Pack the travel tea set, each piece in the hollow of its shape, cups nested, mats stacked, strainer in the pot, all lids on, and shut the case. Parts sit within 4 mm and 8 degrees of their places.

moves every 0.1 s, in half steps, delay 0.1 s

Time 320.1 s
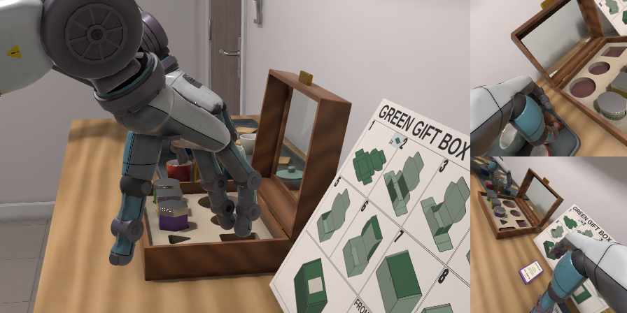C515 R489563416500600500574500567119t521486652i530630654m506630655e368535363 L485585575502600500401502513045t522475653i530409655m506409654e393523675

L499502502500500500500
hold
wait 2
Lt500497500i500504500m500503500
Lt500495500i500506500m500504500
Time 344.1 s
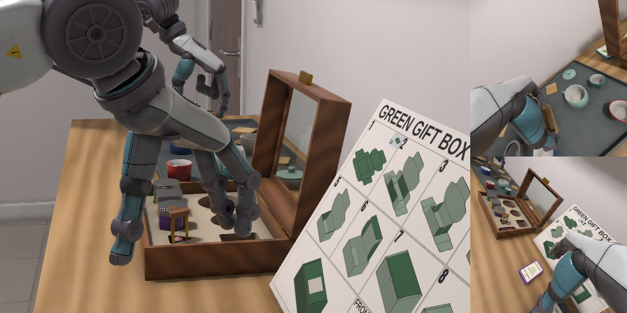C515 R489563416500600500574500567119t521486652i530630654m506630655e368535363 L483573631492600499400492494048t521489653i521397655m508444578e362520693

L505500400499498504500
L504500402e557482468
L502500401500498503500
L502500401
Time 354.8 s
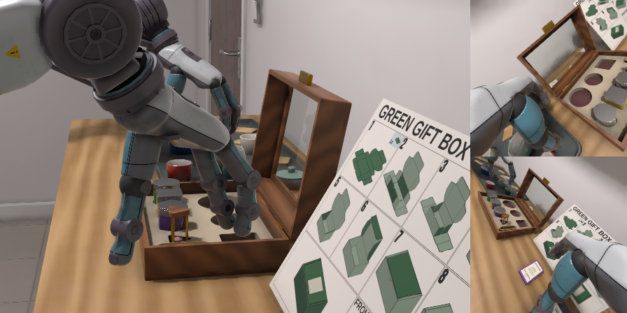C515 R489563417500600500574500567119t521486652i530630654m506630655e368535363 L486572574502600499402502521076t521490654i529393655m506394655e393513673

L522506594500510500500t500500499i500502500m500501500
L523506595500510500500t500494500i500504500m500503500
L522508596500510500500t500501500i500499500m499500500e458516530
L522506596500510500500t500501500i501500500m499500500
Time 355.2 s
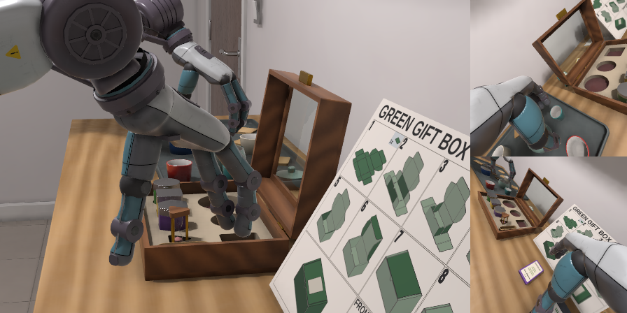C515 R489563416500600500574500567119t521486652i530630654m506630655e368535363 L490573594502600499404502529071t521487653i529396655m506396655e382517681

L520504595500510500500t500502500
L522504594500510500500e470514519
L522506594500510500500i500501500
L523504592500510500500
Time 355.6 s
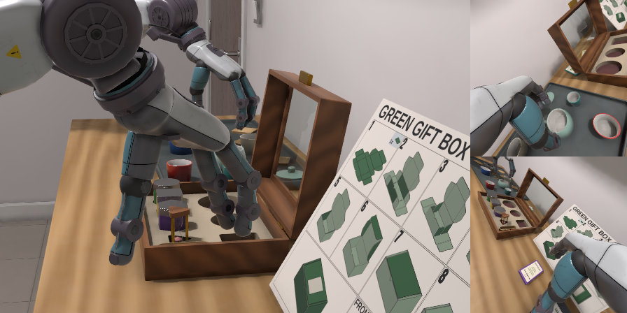C515 R489563416500600500574500567119t521486652i530630654m506630655e368535363 L495574615502600499407502536074t521489653i530395655m505395655e374521687

L522506594500508500500e484514510
L522506594500508500500
L520504595500510500500
L520506595500510500500e497514503
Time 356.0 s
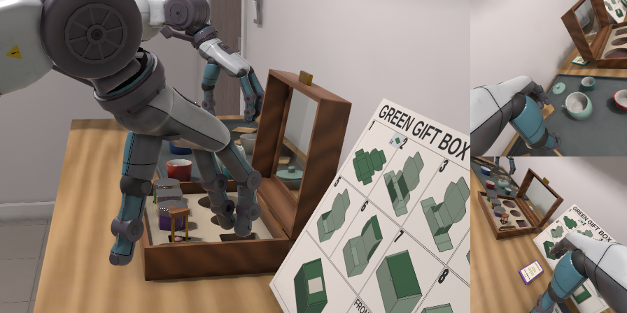C515 R489563416500600500574500567119t521486652i530630654m506630655e368535363 L500575635502600499410502543074t521489653i530395655m505395655e371524689

L522508594500510500500
L523506592500510500500
L523506592503510500500e514512493
L523508592503510500500
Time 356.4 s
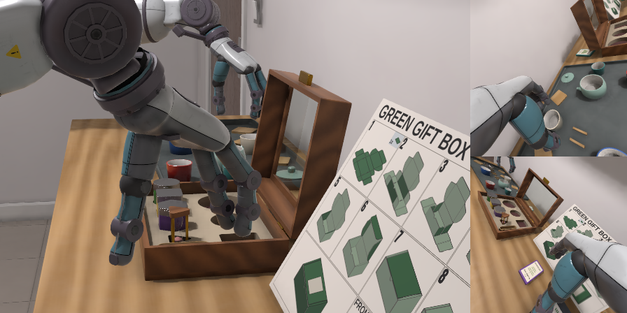C515 R489563416500600500574500567119t521486652i530630654m506630655e368535363 L505576656501600498414502550074t521489653i530395655m505395655e371528689

L520514584500508500500
L516532567500506500500e521514489
L509552548
L506562524503502500500
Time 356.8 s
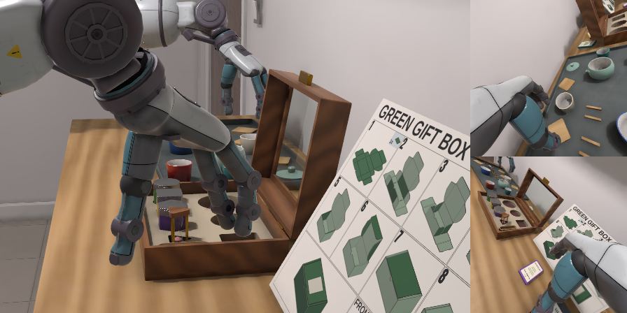C515 R489563416500600500574500567119t521486652i530630654m506630655e368535363 L509581672501600498417502555074t521489653i530395655m505395655e376531687

L502568507
L501550498
L498534499
L498514499
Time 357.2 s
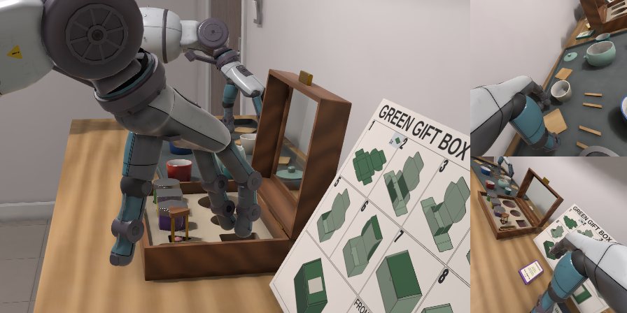C515 R489563416500600500574500567119t521486652i530630654m506630655e368535363 L509594674501600499417502556074t521489653i530395655m505395655e377537686

L499504502
hold
L500500500
L501502498t500498500i500502500m500502500
L498506499t500497500i500501500m501501500
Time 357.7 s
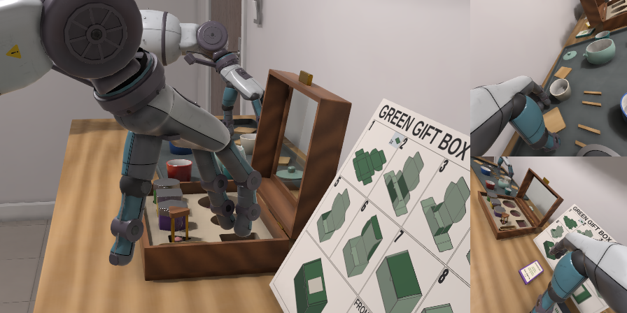C515 R489563416500600500574500567119t521486652i530630654m506630655e368535363 L509595674501600499417502556074t521489653i530395655m505395655e377538686

L498508499t500501500i500499500
L497508500t500498500i500502500m500502500e499496502
L500508500t500493500i500504500m500503500
Lt500501500i500499500m500501500
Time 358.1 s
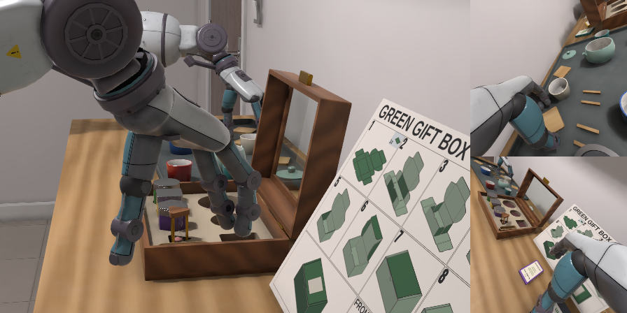C515 R489563416500600500574500567119t521486652i530630654m506630655e368535363 L509597674501600499417502556071t521488653i530396655m506397655e377538686

L500506500t500501500i500500499
Lt500502500
Li500501500
L500502500
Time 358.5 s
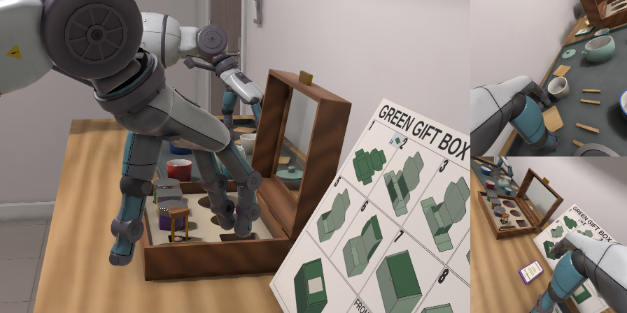C515 R489563416500600500574500567119t521486652i530630654m506630655e368535363 L509598674501600499417502556069t521487654i530398654m506398655e377538686

hold
L500504500
hold
L500500500
Lt500499500
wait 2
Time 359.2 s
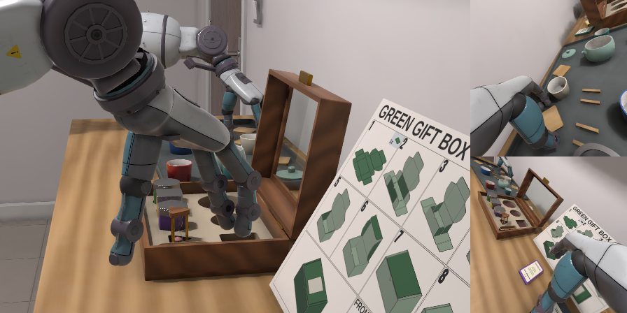C515 R489563416500600500574500567119t521486652i530630654m506630655e368534363 L509598674501600499417502556068t521486654i530398655m506398655e377538686

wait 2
Li500501500m500501500
Lt500496500i500504500m500505500
Li500505500
Lt500496500i500505500m500505500
L500502500t500496500i500505500m500505500
Lt500496500i500505500m500505500
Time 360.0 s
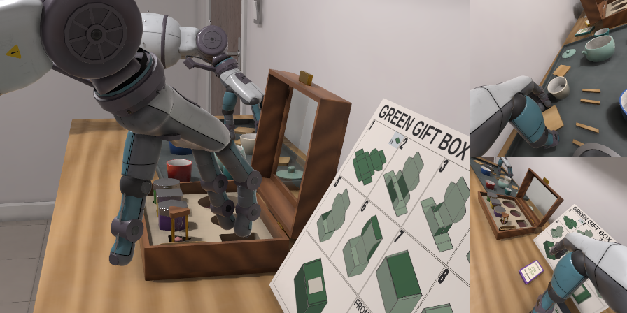C515 R489563416500600500574500567119t521486652i530630654m506630655e368534363 L509598674501600499417502556060t521483654i530403655m506403655e377538686

Lt500496500i500505500m500505500
Lt500495500i500505500m500505500
Li500505500m500505500
Lt500499500i500501500m500501500
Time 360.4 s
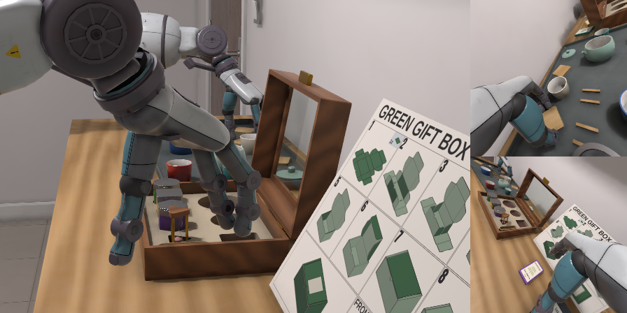C515 R489563416500600500574500567119t521486652i530630654m506630655e368534363 L509598674501600499417502556051t521480654i530409655m506409655e377538686

Lt500498500
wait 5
Lt500499500
L499502502t500499500
Lt500501500i500499500
Lm500499500
L500504500t500502500i500498500m500498500
L500506500t500502500
Lt500505500i500495500m500495500
L499508502t500509500i500492500m500491500
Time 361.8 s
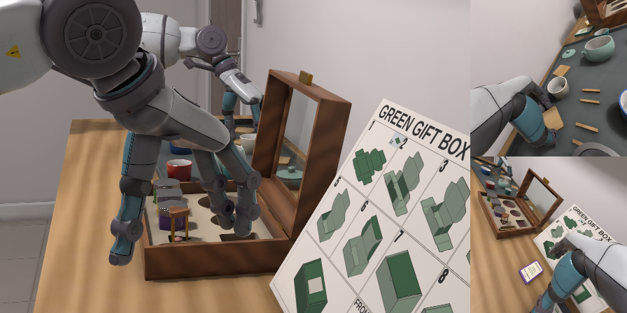C515 R489563416500600500574500567119t521486652i530630654m506630655e368534363 L509598674501600499417502556052t521480654i530407655m506408655e377538686

Lt500510500
L500510503t501510500
Lt501507499
hold
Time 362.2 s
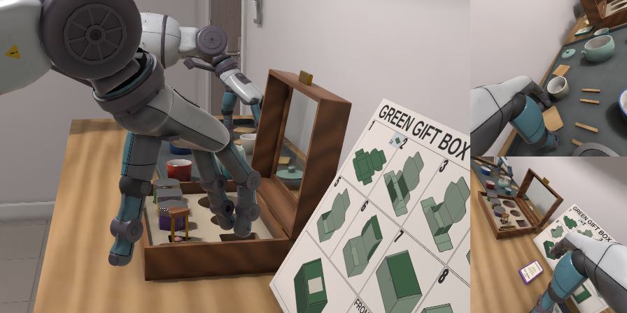C515 R489563416500600500574500567119t521486652i530630654m506630655e368534363 L509598674501600499417501556066t521486654i530400655m506399655e377538686

hold
Lt500503500
Lt500499501
L499508502t500496501i500501500m500501500
Lt500492500i500504499m500502499
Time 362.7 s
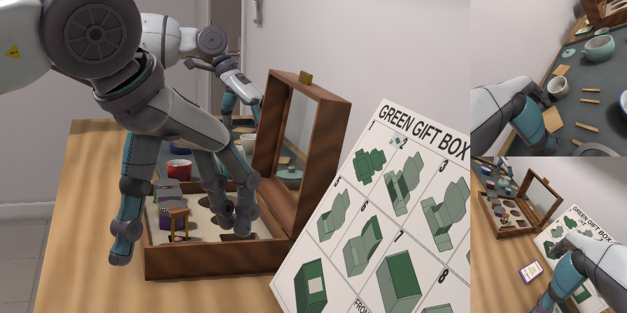C515 R489563416500600500574500567119t521486652i530630654m506630655e368534363 L509598674501600499417501556070t522489653i530400655m506399655e377538686

L499508502498500499500t500488499i500507499m500504499
Lt500487499
L503500500t500492500i500502500m500501500
L503492500t500500501i500497500m500499500
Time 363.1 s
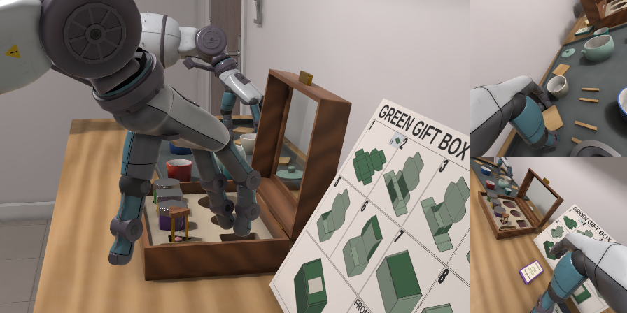C515 R489563416500600500574500567119t521486652i530630654m506630655e368534363 L508598675501600499417501556057t522481653i530406654m506402654e377538686

L506484502500498500500t500508501i500492501m500495501
L505480507502496501500
L503486505502496501500i500495500
hold
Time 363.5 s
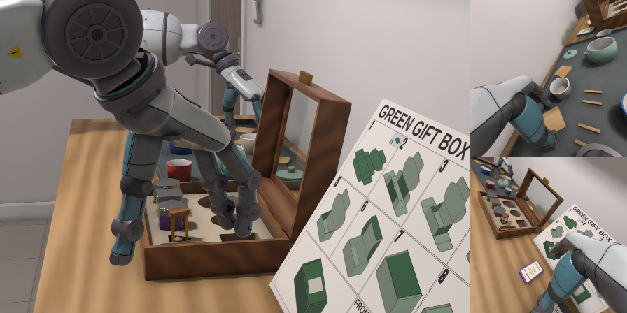C515 R489563416500600500574500567119t521486652i530630654m506630655e368535363 L509595675500600499416501555065t521484654i530399655m506398655e377537686

Lt500501500
hold
hold
Lt500504500i499496501m500506498
Lt500512501i496487502m500523487
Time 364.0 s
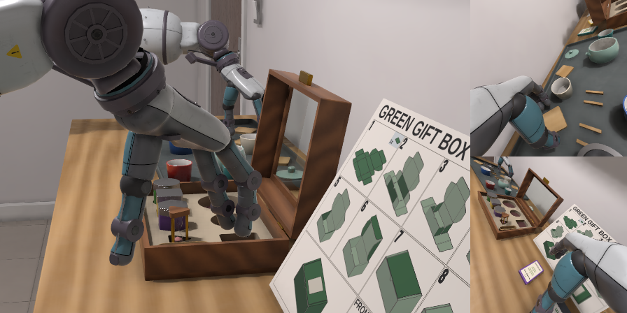C515 R489563416500600500574500567119t521486652i530630654m506630655e368534363 L509595676500600500416500554069t521486654i530397654m506398655e377537686

Lt500520500i494481500m501539466
Lt500522498i493483498m502539452
Lt500515497i495487497m502522455
Lt500508498
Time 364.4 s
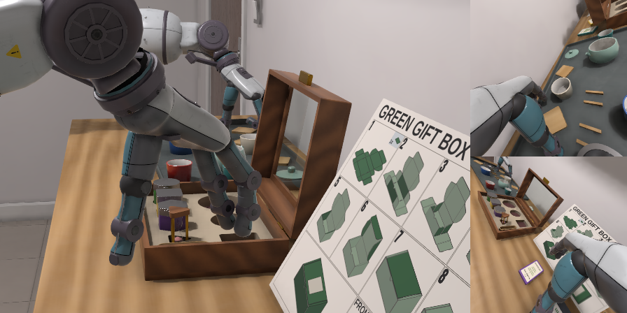C515 R489563416500600500574500567119t521486652i530630654m506630655e368534363 L509595676500600500416500554079t521509653i523376654m508442611e377537686

Lm501502490
Lm500501497
Lt500493501i500501500
Lt500489501i500504501
Lt500488501i500507502
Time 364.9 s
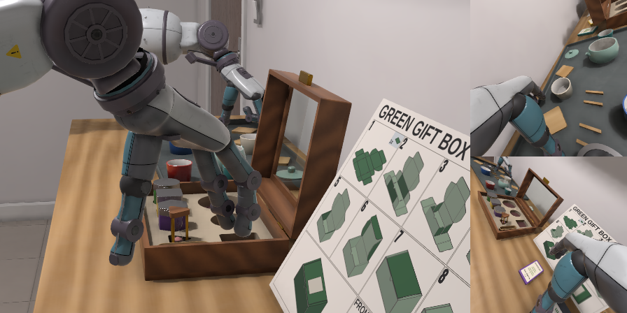C515 R489563416500600500574500567119t521486652i530630654m506630655e368534363 L509595675500600500416500554083t521512652i522371653m508446594e377537686

Lt500489500i500509501
Lt500490500i500511500
Lt500489500i500511500
Lt500491499i500510500
